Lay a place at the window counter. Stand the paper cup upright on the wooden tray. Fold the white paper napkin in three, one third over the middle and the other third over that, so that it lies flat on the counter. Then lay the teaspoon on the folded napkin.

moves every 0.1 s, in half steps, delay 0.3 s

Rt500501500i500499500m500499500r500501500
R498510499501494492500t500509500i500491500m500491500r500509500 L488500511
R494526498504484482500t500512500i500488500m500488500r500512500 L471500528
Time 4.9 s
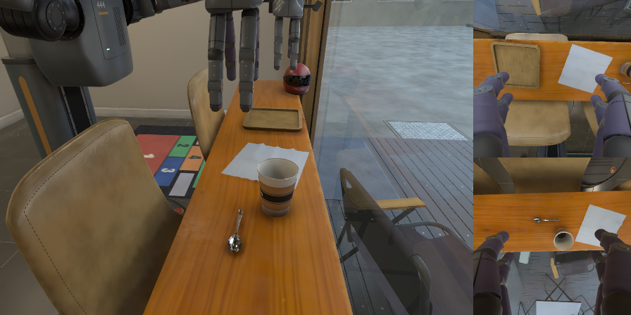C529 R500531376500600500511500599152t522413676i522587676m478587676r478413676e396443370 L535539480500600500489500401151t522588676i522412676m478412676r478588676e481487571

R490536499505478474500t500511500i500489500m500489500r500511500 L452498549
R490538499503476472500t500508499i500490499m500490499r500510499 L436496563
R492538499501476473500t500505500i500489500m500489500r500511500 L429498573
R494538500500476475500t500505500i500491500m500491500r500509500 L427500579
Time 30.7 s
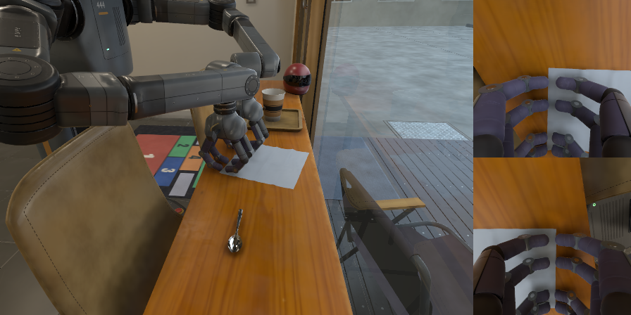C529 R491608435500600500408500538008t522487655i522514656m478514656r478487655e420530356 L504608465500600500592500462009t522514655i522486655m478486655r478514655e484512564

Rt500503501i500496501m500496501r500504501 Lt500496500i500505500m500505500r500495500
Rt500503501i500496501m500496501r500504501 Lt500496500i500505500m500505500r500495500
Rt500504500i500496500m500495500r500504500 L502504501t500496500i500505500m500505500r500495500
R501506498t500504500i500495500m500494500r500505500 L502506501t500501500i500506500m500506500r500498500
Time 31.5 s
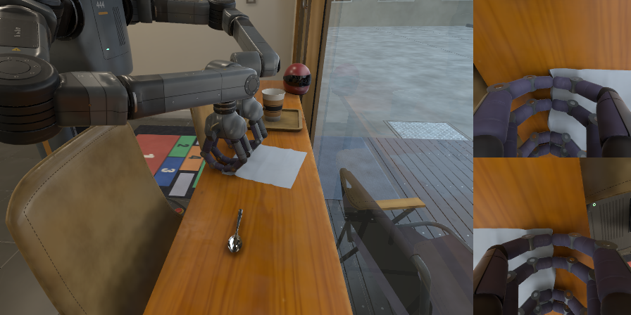C529 R491608435500600501408500538000t522492657i522508657m478507658r478493657e420530356 L504608465500600500592500462000t522509657i522493657m478492658r478509657e484511564

Rt500511494i500484490m500484490r500516490 L502506501
Rt500510494
hold
hold
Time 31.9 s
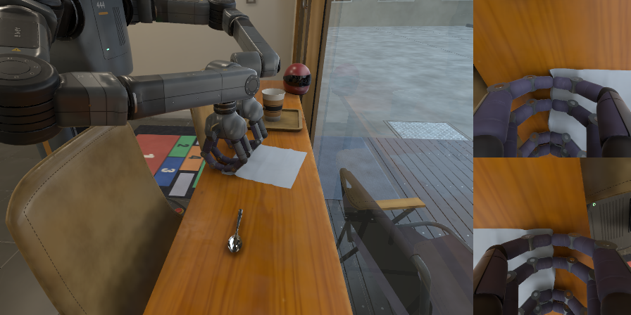C529 R491608435500600501408500538000t522492656i522507656m478507657r478493656e420530356 L504608465500600500592500462000t522508656i522493657m478492657r478509657e484511564

hold
R513488492501500504500 L516488495501500503500
R530470485501500509500 L534470488504500506500
R549462481502500511500 L549462481505498510500
R556466477504500512500 L556468477504500512500
R564476473504500512500 L566476474504500512500
R571486471504500512500 L569488471507500511500
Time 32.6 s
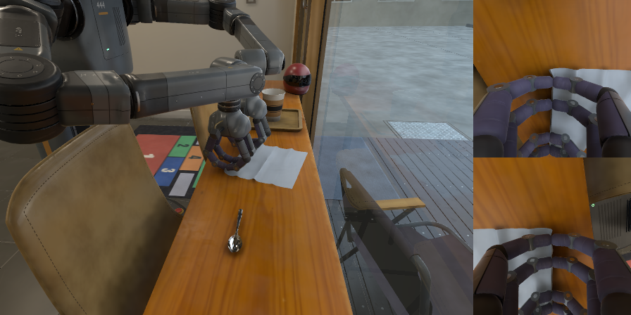C529 R494605433497600501408497538000t522492656i522507656m478507657r478493657e422529357 L508605464498600501592503462000t522508656i522493657m478492657r478509657e485511562

R572500470504500512500 L570500469505500510500
R565510471504500508500 L565508471504500508500
R539510486501500503500 L539508484
R512502496 L512504496
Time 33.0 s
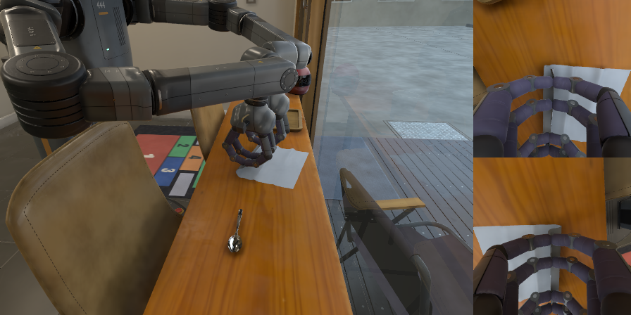C529 R507599428487599504408487538000t522492656i522507657m478507657r478493656e430530362 L521599458488599505592513462000t522508656i522492657m478492657r478509657e486512549

hold
hold
hold
R500502500
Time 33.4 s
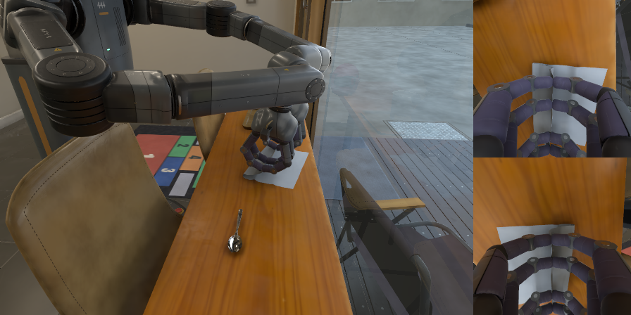C529 R517601424483598506409482537000t522492656i522507657m478507657r478493656e436531366 L530601454484598507591518463000t522508656i522492657m478492657r478509657e484515537

hold
hold
hold
hold
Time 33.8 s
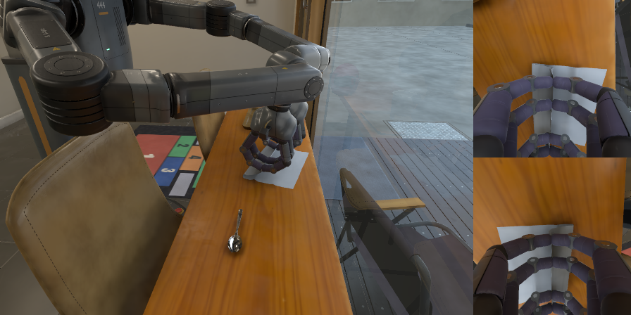C529 R516601424484598506409483537000t522492656i522507657m478507657r478493656e436531366 L530601454484599507591517463000t522508656i522492657m478492657r478509657e485514538

hold
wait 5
R510512497 L507512498
R517524493 L515522494
R513526494 L512524496
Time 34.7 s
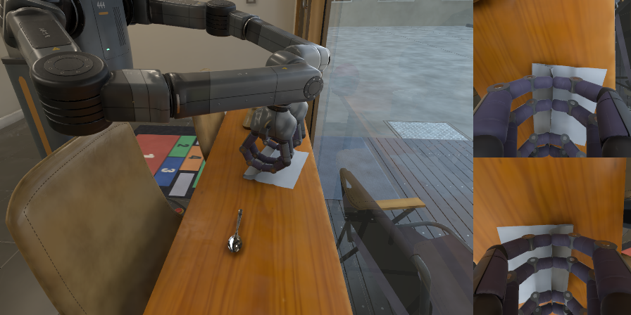C529 R516601424484598506409483537000t522492656i522507657m478507657r478493656e436531366 L530601454485599507591517463000t522508656i522492657m478492657r478509657e485514538

R506518496 L505518498
R500508500 L500510500
hold
hold
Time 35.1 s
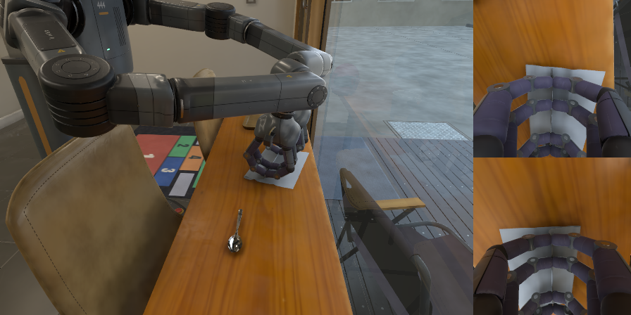C529 R519605423483598506409482537000t522492656i522507657m478507657r478493656e437532367 L532605454484598507591517463000t522508656i522492657m478492657r478509657e484516535

hold
hold
hold
hold
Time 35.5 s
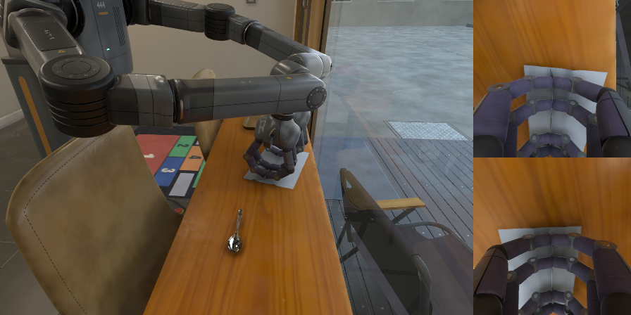C529 R519606423484598506409483537000t522492656i522507657m478507657r478493656e437532368 L532606454484599507591517463000t522508656i522492657m478492657r478509657e484517534

Rt500508494i500487491m500486490r500513491 Lt500492494i500513490m500514490r500486491
Rt500500497i500496495m500496495r500503496 Lt500499497i500505495m500505495r500494495
Rt500491499i500509498m500509498r500490499 Lt500507499i500494498m500494498r500505498
Rt500487501i500514500m500514499r500485500 Lt500510500i500489499m500489499r500510499
Rt500487503i500515502m500515501r500484502 Lt500510502i500488501m500488501r500511501
Rt500494501m500509501r500491501 Lt500505501m500493501r500507501
Ri500503500r500497500 Li500497501
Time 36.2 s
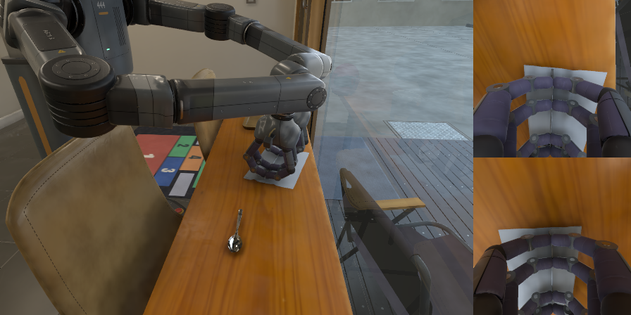C529 R519606423484598506409483537000t522490655i522507654m478508655r478492655e437532368 L532606454485599507591517463000t522510655i522493655m478492655r478509655e484517534

hold
hold
hold
R502496501 L501494498
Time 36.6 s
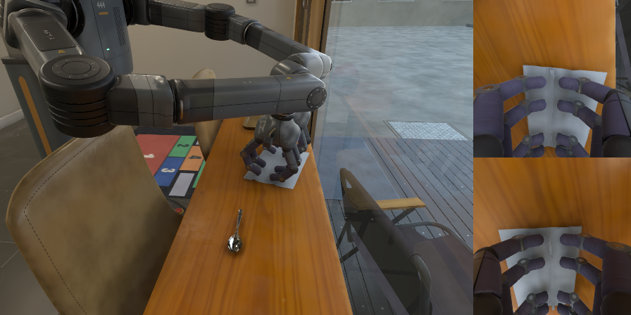C529 R519606423484598506409483537024t522478656i522521656m478522656r478478656e437532368 L532606454485599507591517463019t522519656i522481656m478481656r478519656e484517534

R503488499 L503480499
R503476499498516499500 L502464505498502499500
R504466499494548498500 L500452519498500495500
R514464507492574497500 L495448540496500492500
R527472520491582497500 L489456568496500492500
R538484532491582497500 L485466588496500492500
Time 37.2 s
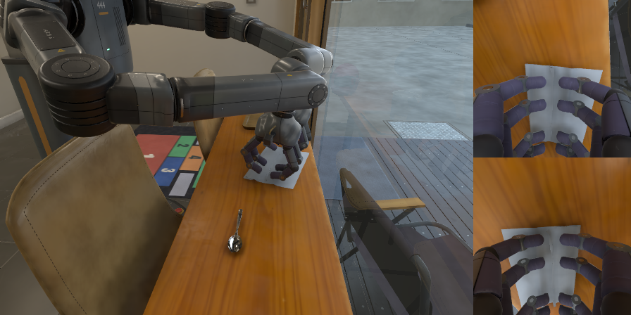C529 R519603422484599506411483542024t522478656i522521656m478522656r478478656e437532367 L532602454485599507591517462019t522519656i522481656m478481656r478519656e484515535

R545496536491582497500 L484470596498500493500
R543502536491582495500 L484470590498500495500
R536502529489582494500 L485476575498500495500
R528502524491582495500 L486482559498500493500
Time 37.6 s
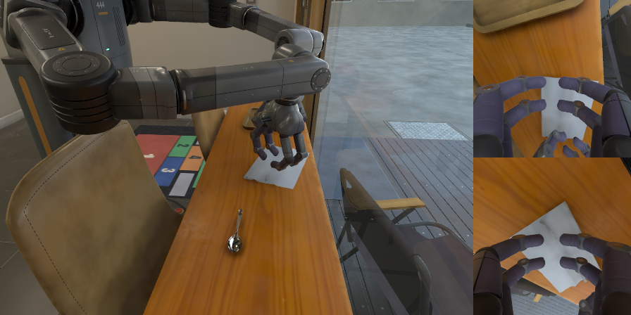C529 R525597426491599507449489585024t522478656i522521656m478522656r478478656e439531369 L530592467492600504592509462019t522519656i522481656m478481656r478519656e486508556

R519500517491582495500 L490488541498500493500
R511500510493568496500 L495492526498500495500
R505500504496534499500
R499502502498508499500 L499498502
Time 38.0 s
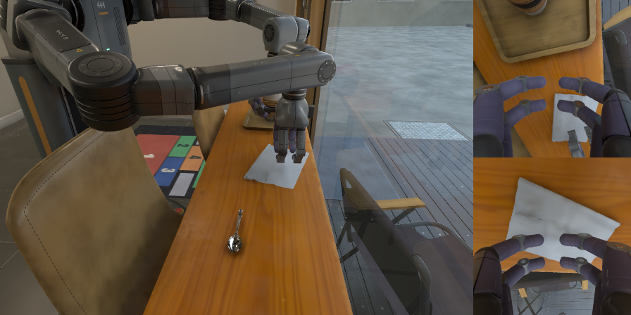C529 R533598433497600504508497600024t522478656i522521656m478522656r478478656e445533375 L527587483498600501592502462019t522519656i522481656m478481656r478519656e482504576

hold
hold
Re501488496
Re505470491
